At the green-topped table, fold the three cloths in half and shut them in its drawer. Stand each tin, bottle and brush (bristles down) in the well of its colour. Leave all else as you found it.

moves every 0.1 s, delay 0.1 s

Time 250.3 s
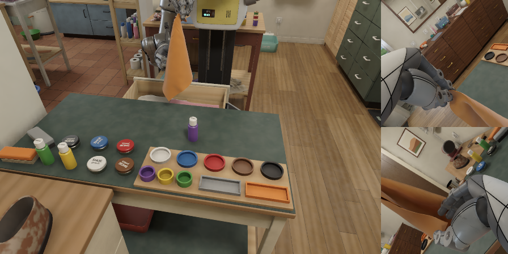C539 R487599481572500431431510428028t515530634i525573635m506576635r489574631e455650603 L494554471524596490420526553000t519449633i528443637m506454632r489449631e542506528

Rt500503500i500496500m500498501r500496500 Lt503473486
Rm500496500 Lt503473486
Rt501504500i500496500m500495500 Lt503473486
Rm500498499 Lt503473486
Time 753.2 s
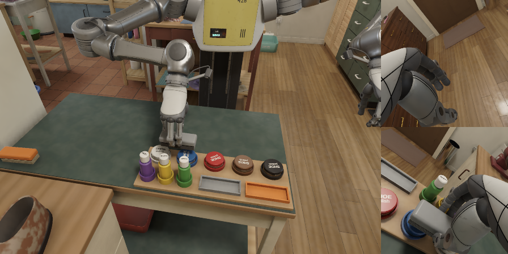C539 R494618388500600498481498402035t515526634i526577635m507577635r488547560e418568458 L639612405500600500494500600042t514479635i525420635m507420635r488419631e687525496

R544499491500498500500t500518495
R541499485t500518496
R538501479t500518496e538502477
R532502472t500518496e538500479
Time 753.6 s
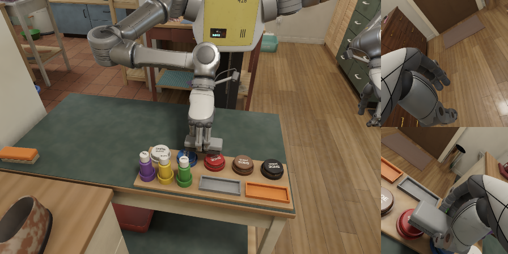C539 R513619382500600499483499401035t515526634i526577635m507577635r488547560e433572447 L639612405500600500494500600042t514479635i525420635m507420635r488419631e687525496

R525503467t500518495e533501484
R514505464t500518495e528503488
R505508465t499518495e523503491
R499511471t499518495
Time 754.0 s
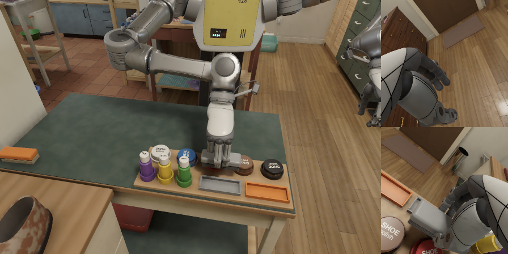C539 R522621368499600499483499401035t515526634i526577635m507577635r488547560e447572439 L639612405500600500494500600042t514479635i525420635m507420635r488419631e687525496

R497511479t499518495
R497510488t499518495
R496508494t499518495
R497504498t499518495
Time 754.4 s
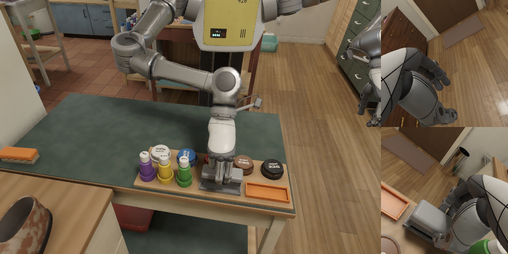C539 R522625360500600499483499401035t515526634i526577635m507577635r488547560e453573438 L639612405500600500494500600042t514479635i525420635m507420635r488419631e687525496

Rt499518496
Rt499518496
Rt499518495
Rt499518495
Rt499518495
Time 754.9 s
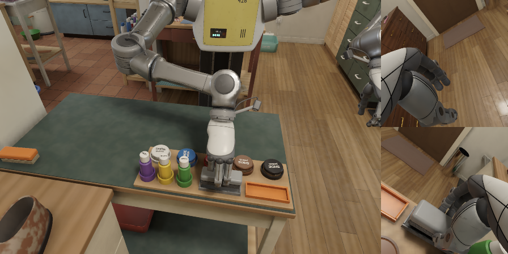C539 R522626359500600498483498401035t515526634i526577635m507577635r488547560e453574438 L639612405500600500494500600042t514479635i525420635m507420635r488419631e687525496

R498499501t499518495
Rt499518495
R498499501t499518495
Rt499518496
Rt499518496
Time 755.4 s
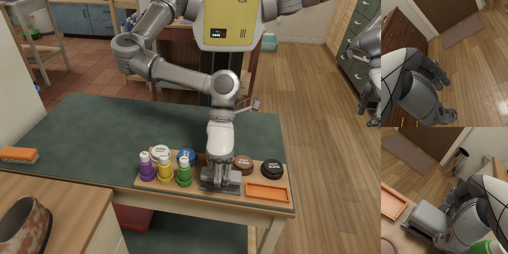C539 R522627359500600498483498401035t515526634i526577635m507577635r488547560e452574438 L639612405500600500494500600042t514479635i525420635m507420635r488419631e687525496

Rt499518496
R499500501t499518495
R500501501t499518495
R500502501t499518495
R499503501t499518495
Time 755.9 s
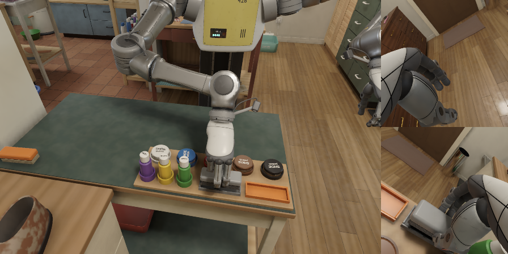C539 R522627359500600498483498401035t515526634i526577635m507577635r488547560e452575438 L639612405500600500494500600042t514479634i525420635m507420635r488419631e687525496

R499504501t499518495
R499504501t499518495
R499504501t499518495
R499504501t499518496
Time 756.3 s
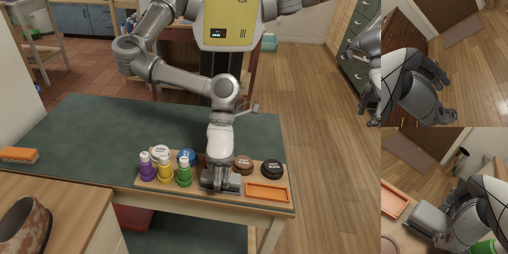C539 R522629359500600498483498401035t515526634i526577635m507577635r488547560e453576438 L639612405500600500494500600042t514479635i525420635m507420635r488419631e687525496

R499503502t499518496
R499501502t499518496
R499500501t498518495
Rt498518495
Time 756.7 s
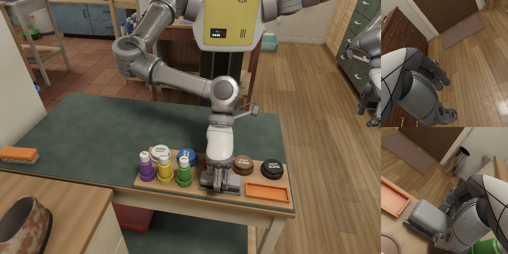C539 R522631359500600498483498401035t515526634i525577635m507577635r488547560e453577439 L639612405500600500494500600042t514479635i525420635m507420635r488419631e687525496

Rt498518495
Rt498518495
Rt498518495
R499499501t499509498i500495499m500495499
Rt500500501i500499500m500499500
Rt500499500i500501500m500501500
hold
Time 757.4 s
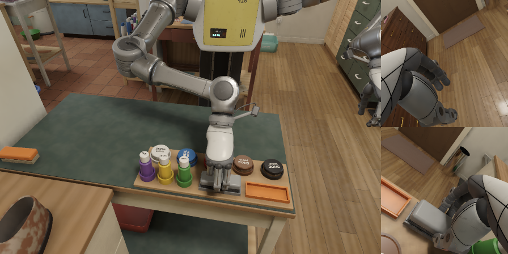C539 R522631359500600498483498401037t514524634i526577635m507577635r488547560e453577439 L639612405500600500494500600042t514479634i525420635m507420635r488419631e687525496

Rt500500499i500501500m500501500
Ri500501500m500501500
Rt500498500i500503500m500503500
Rt499494500i500506500m500506500r500498504
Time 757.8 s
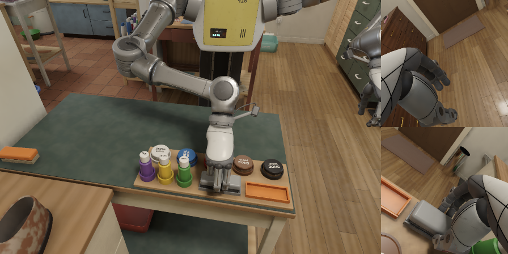C539 R522631359500600498483498401040t514523634i526579635m507579635r488547560e453577439 L639612405500600500494500600042t514479635i525420635m507420635r488419631e687525496

Rr501497507
Ri500503500r501497507
Rr500499506
Rr500500504
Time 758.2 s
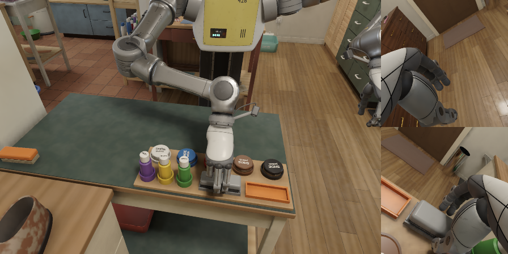C539 R522631359500600498483498401051t513518634i526584635m507585635r489544567e453577439 L639612405500600500494500600042t514479635i525420635m507420635r488419631e687525496

Rr500500503
hold
hold
R499494501t500499500i500501500m500501500
R499487501t500498500i500502500m500502500
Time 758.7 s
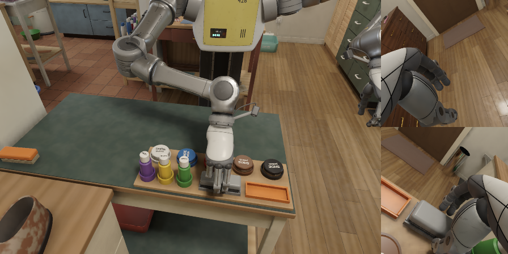C539 R522631359500600498483498401051t513517634i526584635m507585635r489544571e453577439 L639612405500600500494500600042t514479635i525420635m507420635r488419631e687525496

R499479502t500497500i500502500m500502500
R497472503t500498500e497482497
R490465504t500498500i500502500m500502500
R481461507
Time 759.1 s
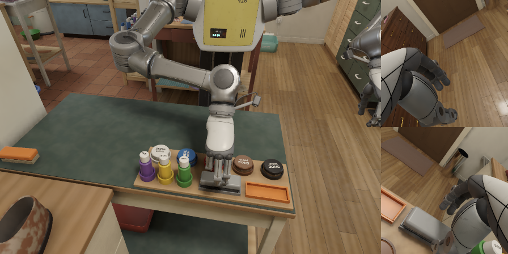C539 R521621359500600498483498401056t513515634i526586635m507587635r489544571e452572438 L639612405500600500494500600042t514479635i525420635m507420635r488419631e687525496

R474468509
R468477510
R461484511501500501500
R454486512e466488517
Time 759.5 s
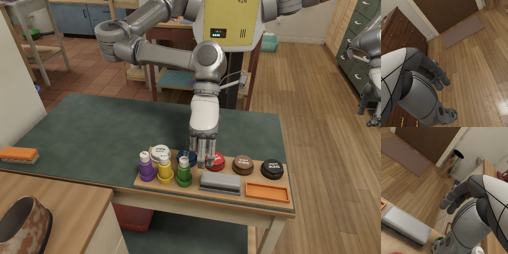C539 R509609363500600498483498401058t513514634i526588635m507588635r489544571e442565441 L639612405500600500494500600042t514479635i525420635m507420635r488419631e687525496

R450489512501499502500e463487521
R449491512
R449495512
R451497511500500501500
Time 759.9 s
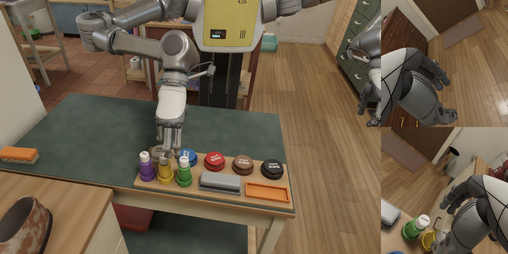C539 R489605367498600498484498401058t513514634i526588635m507588635r489544571e426561450 L639612405500600500494500600042t514479635i525420635m507420635r488419631e687526496

R452501510501499502500
R453501509e476492523
R452501509500500502500
R452502509500500502500
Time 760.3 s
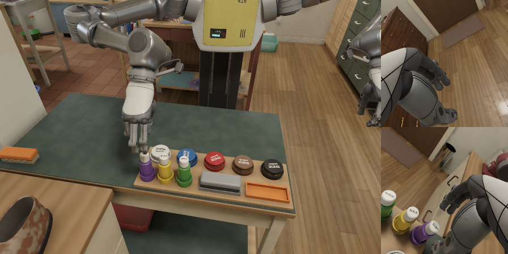C539 R468605371496600499485498401058t513514634i526588635m507588635r489544571e413559461 L639612404500600500494500600042t514479635i525420635m507420635r488419631e687525496

R453503509
R453502509500499501500
R452503509
R452504509500500501500
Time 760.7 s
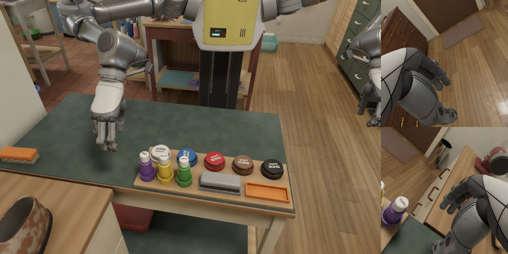C539 R448607375494600499486498401058t513514634i526588635m507588635r489544571e404556473 L638612405500600500494500600042t514479635i525420635m507420635r488419631e687525495

R453504509501500502500e487491522
R453504509e488490522
R453504509500500501500
R453505509500500501500
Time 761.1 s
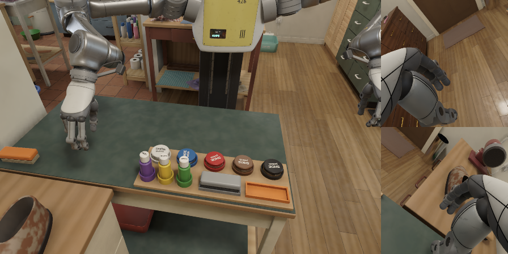C539 R428609378492600500487499401058t513514634i526588635m507588635r489544571e397553483 L638612405500600500494500600042t514479635i525420635m507420635r488419631e687526496

R453506509500499502500
R452507509
R452509509500499501500
R452510509500499501500
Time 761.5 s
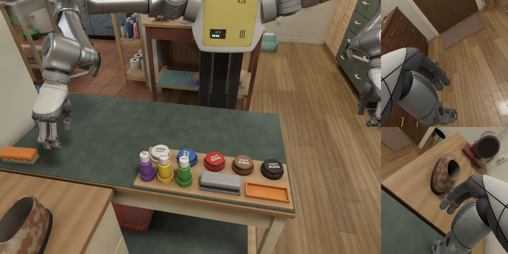C539 R408612381490599500488499401058t513514634i526588635m507588635r489544571e393551492 L638612405500600500494500600042t514479634i525420635m507420635r488419631e687526496

R453510509e497496508
R454511509500500502500
R456511508
R458513508
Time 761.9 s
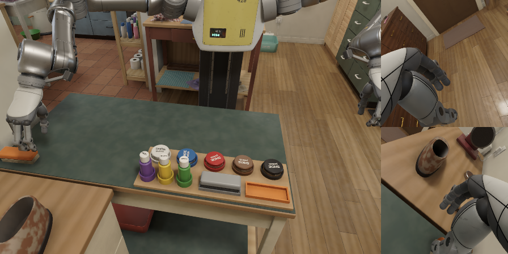C539 R388617384488599500489499401058t513514634i526588635m507588635r489544571e392549496 L638612405500600500494500600042t514479635i525420635m507420635r488419631e687525496

R459513507
R460513507
R466514507
R473515506499500501500
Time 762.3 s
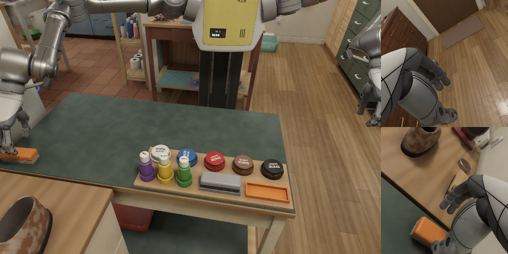C539 R370624387488599500489499401058t513514634i526588635m507588635r489544571e391551497 L638612405500600500494500600042t514479635i525420635m507420635r488419631e687525496

R485517503
R495519502
R500516501
R501512501
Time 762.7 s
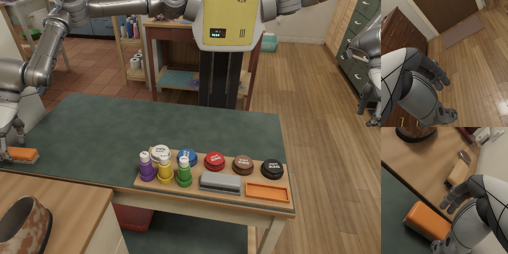C539 R364631388488599499489498401058t513514634i526588635m507588635r489544571e392556496 L638612405500600500494500600042t514479635i525420635m507420635r488419631e687525496

R501506501
R501501501
hold
hold
hold
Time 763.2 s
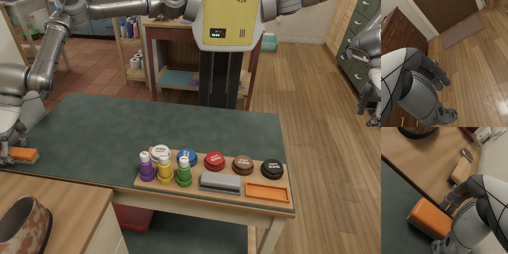C539 R365634388488599499489498401058t513514634i526588635m507588635r489544571e392557496 L638612405500600500494500600042t514479635i525420635m507420635r488419631e687525496

hold
R502498501
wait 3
R501500501t501504500i500496500m500497500
Rt500503500i500499500m500499500
